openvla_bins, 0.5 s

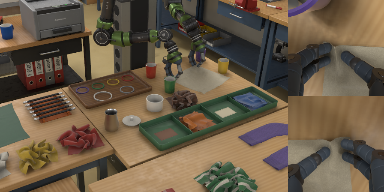R 164 -108 2149, -1 86 50, -73 -35 59, 17, tips 0 -18 146, 12 16 146, -12 16 146. L 310 -189 2291, -2 87 50, 73 35 -59, 15, tips 0 16 145, 12 -15 147, -12 -15 147. Base. Camera 1003, 1 -86 -50

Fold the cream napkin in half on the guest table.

128 128 128 128 128 128 5 128 132 128 128 124 128 128 124 128 128 129 129 128 128 128 0 128 124 128 128 133 128 128 133 128 128 128 128
